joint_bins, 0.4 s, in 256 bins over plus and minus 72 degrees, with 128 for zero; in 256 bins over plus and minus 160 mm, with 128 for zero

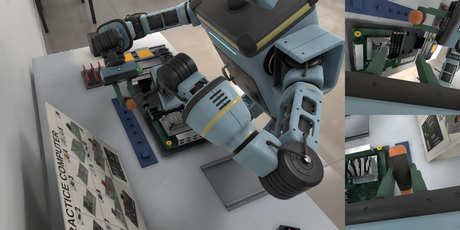R joints 100 31 -63 101 -84 68 -28, 509 3 140, -2 72 -70, 100 3 0, 29. L joints 108 50 -59 119 108 -76 69, 443 108 214, 1 -64 -77, 0 -77 64, 56. Torso joints 356. Base. Camera 659 735 732, -29 -69 -66, -92 40 -2

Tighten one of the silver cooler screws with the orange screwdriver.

120 134 133 141 130 116 130 1 126 127 129 128 129 134 127 129 128 128 128 128
